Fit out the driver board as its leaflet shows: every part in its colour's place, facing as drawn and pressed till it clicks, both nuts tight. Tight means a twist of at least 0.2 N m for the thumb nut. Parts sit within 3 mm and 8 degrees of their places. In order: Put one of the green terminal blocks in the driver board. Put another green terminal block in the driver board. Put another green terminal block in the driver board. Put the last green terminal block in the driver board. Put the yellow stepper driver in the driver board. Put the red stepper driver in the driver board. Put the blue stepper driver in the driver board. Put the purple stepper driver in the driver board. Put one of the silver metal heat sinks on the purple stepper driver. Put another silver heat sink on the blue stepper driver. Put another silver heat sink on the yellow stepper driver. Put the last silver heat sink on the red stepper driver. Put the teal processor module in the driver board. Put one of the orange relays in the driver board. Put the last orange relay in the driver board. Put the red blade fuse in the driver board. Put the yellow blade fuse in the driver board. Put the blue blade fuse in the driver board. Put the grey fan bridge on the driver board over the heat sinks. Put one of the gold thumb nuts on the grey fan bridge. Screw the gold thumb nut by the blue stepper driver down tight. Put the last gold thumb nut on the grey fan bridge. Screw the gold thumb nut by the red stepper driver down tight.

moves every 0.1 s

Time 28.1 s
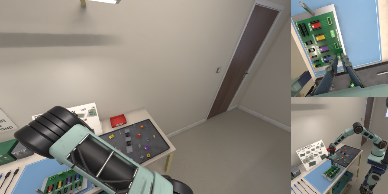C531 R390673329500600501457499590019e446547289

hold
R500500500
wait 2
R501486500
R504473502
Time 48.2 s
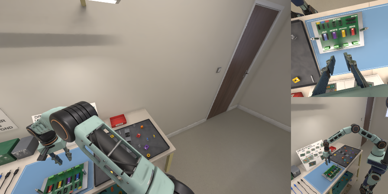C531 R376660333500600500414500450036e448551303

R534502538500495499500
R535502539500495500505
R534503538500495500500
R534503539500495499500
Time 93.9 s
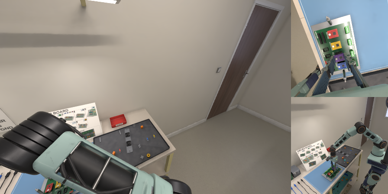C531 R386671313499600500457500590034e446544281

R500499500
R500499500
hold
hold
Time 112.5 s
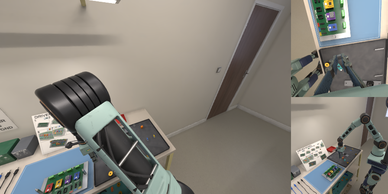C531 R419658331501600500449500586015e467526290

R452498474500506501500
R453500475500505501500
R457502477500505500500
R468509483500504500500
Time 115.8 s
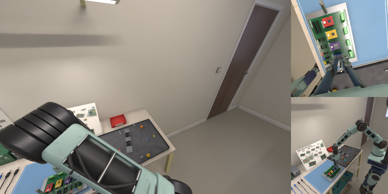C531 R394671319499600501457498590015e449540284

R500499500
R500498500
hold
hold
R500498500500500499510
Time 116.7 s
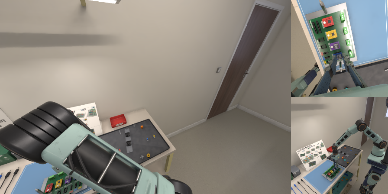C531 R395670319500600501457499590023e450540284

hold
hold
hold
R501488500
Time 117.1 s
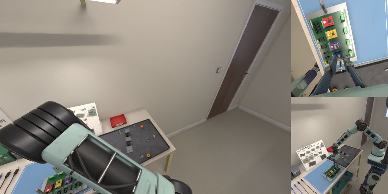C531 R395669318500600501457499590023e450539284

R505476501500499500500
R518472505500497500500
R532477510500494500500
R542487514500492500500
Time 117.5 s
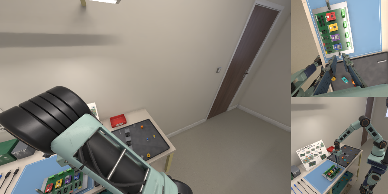C531 R405659321499600501452498588023e458531283

R548498514500492499500
R550503514499492499500
R550503514499491499500
R551503515500491499500
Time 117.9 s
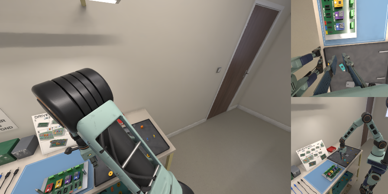C531 R427660327499600500441499580023e469524288

R550503515500491499500
R550503514500491499500
R550503515500491499503
R550503515500492499503
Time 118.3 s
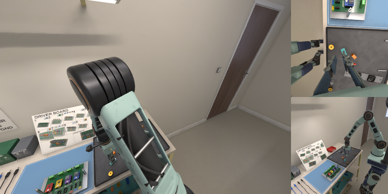C531 R449661334500600500430499572026e479519293

R550503514500492499500
R549502514500491499500
R550503515500491499500
R551503515500491499500
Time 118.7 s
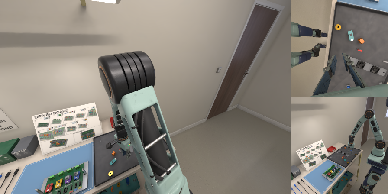C531 R471662340500600500421500562026e490517298

R550503514500491499500
R550505514500491499500
R545508513500492499500
R531514510500495499500
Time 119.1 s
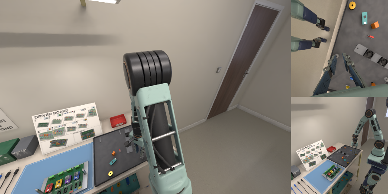C531 R491665346500600500414500551026e499517305

R515518504
R505514502
hold
R500501500
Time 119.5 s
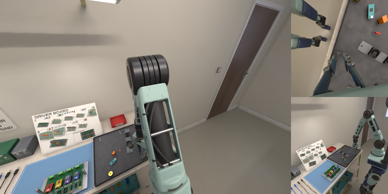C531 R493669347500600500414500551026e500519310

hold
hold
hold
R500509499500499500500
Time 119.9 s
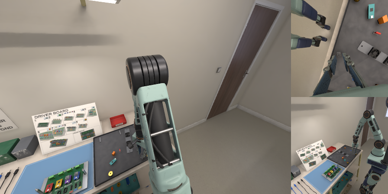C531 R493670347501600500414500551026e499520310

R500518499
R500520500500499500500
R500515500
R500509500
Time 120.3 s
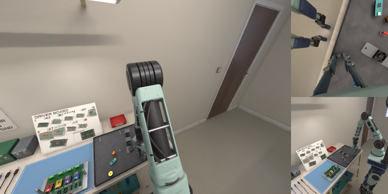C531 R493677346501600500413501550026e498524317

hold
R500501500
R500500500500500500474
hold
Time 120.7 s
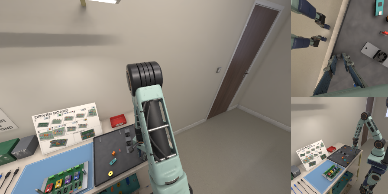C531 R493678346501600500413501550021e498525318

R500500500
hold
hold
hold
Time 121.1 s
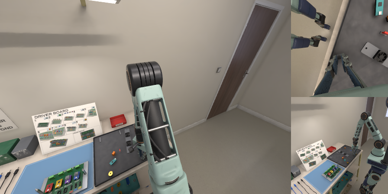C531 R493678346501600500413501550015e498525318

hold
hold
R500487500
R498474499
R492466496500501500500
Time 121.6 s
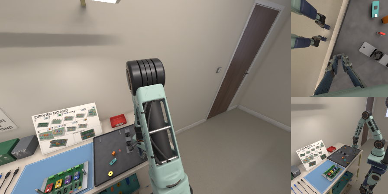C531 R493672346500600500413500550015e499521312

R482467494500502500500
R468475490500505500500
R456487486499507500500
R449494485499508500500
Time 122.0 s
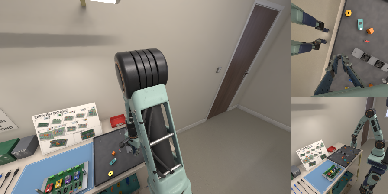C531 R480661342500600500417500555015e495516300

R449498484500508500500e480502491
R450499484500507501500e481503492
R450498484500507501500e480504491
R449498483500508501500e478505490
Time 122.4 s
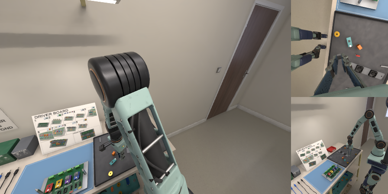C531 R458661335501600500424501564015e485517295

R449498484500508501500e477507489
R449498484500507501500
R450498484500507501500
R450498484500507501500
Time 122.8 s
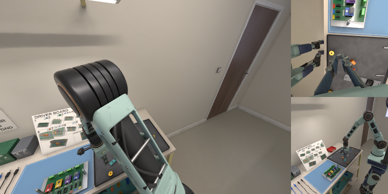C531 R436660328501600501432500573015e475521290

R450498484499507501500
R449498484499508501500
R450498484500508501500
R450498484500507501500
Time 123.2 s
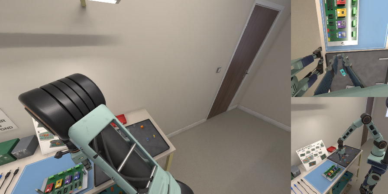C531 R414659321501600500441500581015e464526285

R450498484500507501500
R450498485500507500500
R451499485500507500500
R452501485500507501500
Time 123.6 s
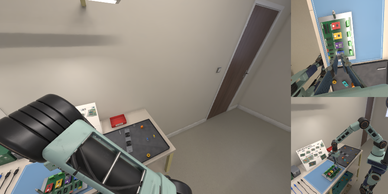C531 R391658315502600500450501587015e453535281

R455504486500507501500
R467510489500505501500
R480516493500503501500
R490516497
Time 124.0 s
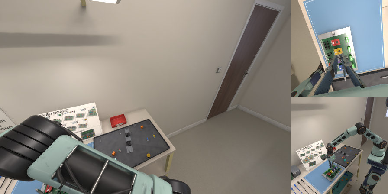C531 R377662310501600500457501590015e444546279

R496513500
R499510500
R500507500
R500504500
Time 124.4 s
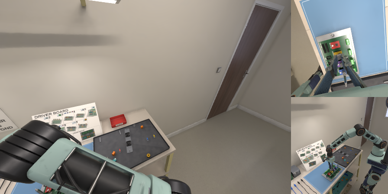C531 R375667309501600500457500590015e442549279

hold
hold
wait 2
R500501500
hold
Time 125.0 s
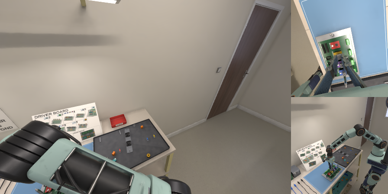C531 R375667309501600500457500590015e442549279

hold
hold
R501502500500500501500
R501504500
R500505500
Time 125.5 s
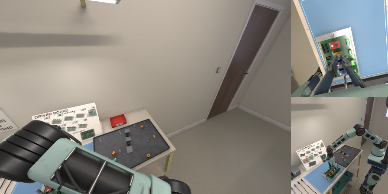C531 R376669309500600500457500590015e442549279

R500506500
R501506501
R502504501
R500503500
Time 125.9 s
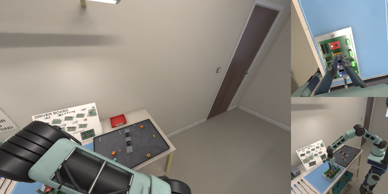C531 R376670310499600500457500590015e442549280

R498503499
R499505500
R501505500
R501509500
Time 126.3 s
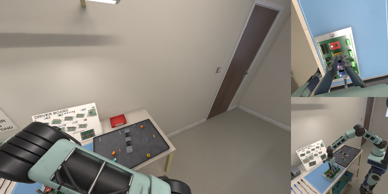C531 R375670310499600500457500590015e441550280

R501512500
hold
hold
R501504500
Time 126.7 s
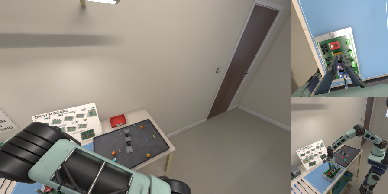C531 R375671310499600500457500590015e441550280

R501499500
R501497499
hold
hold
R501497500500500500510
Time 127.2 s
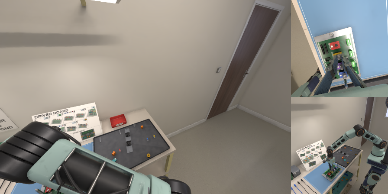C531 R376671309500600500457500590015e442550279

R501497500500500500508
hold
hold
hold
hold
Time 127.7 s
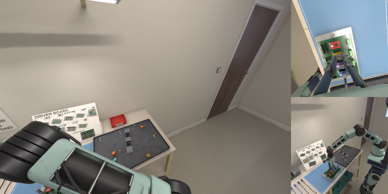C531 R376670309500600500457500590023e442549279

R501488501
R504476505500499500500
R512473513500495500500
R520479523500490500500
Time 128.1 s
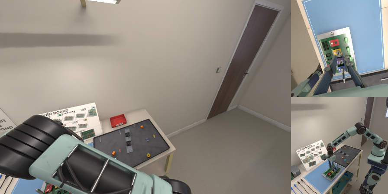C531 R378662312499600500454499589023e445544280

R527489532500485500500
R532498537500483500503
R533502539500483499500
R534502540500483499504
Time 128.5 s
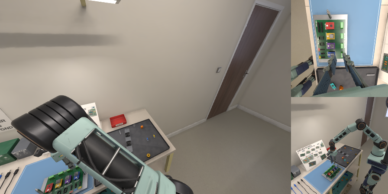C531 R391660327499600500434499575026e453538289

R534501540500483500500
R535501541500482500500
R535501541500482499500
R534502540500483499500
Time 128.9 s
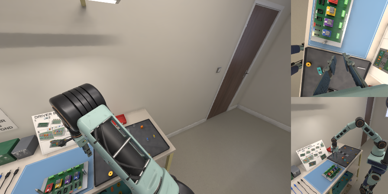C531 R406660345500600500417500555027e460536301

R534502539500483500500
R535502540500483500503
R535502541500482500500
R534502540500482500504
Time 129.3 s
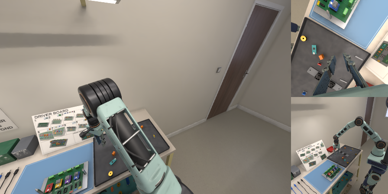C531 R422661362499600499405500531030e468536312

R534502540501483499500
R535502540501483499500
R534501539500483500500
R534501540500483500503
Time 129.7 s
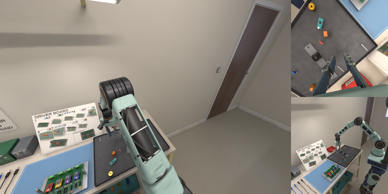C531 R437662380500600499400500506032e477538322

R534502541500482500500
R534502540500482500500e524512525
R535502540501483500500e525513524
R535502540501483500500e522514522
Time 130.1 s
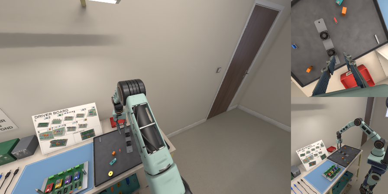C531 R452662397500600499402500479035e487544333

R534502540501483500500
R534502540500483500504
R534504538500482500500
R530507535501483500500
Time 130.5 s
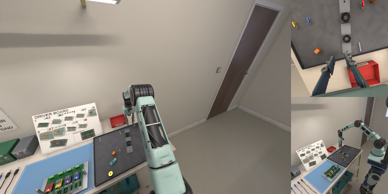C531 R467664414500600499411500454039e496553343

R519510523501490500500
R509512511501496500500
R503511503
R501507502
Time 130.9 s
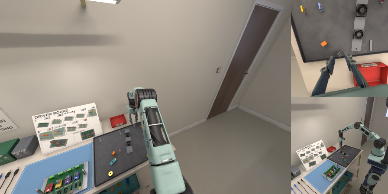C531 R472668421500600500416500445039e499559347

R500504501
R499503500
hold
hold
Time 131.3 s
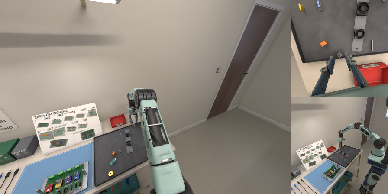C531 R472670421500600500416500445039e498560347

R500500500
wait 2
R500510500500502500492
R500519501500503500500
R500521501
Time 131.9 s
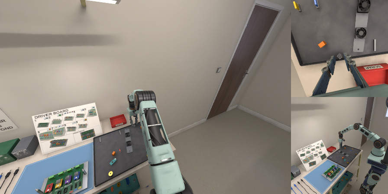C531 R472675421500600500415500447031e498562348

R499516501
R500509500
R500504499
hold
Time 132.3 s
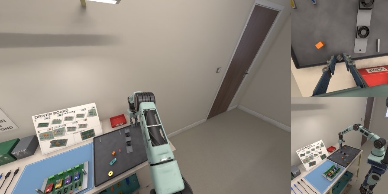C531 R472679421500600500415500448031e497565349

R500500500
hold
R500500500500500500469
hold
hold
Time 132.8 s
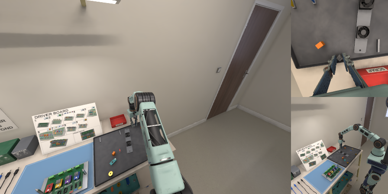C531 R472679421500600500415500448021e497565349

hold
hold
hold
hold
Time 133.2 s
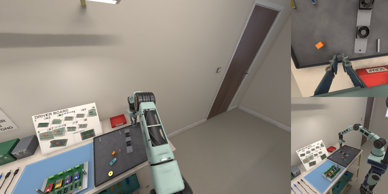C531 R472679421500600500415500448015e497565349

hold
R500487500
R499474499
R494465493500498500500
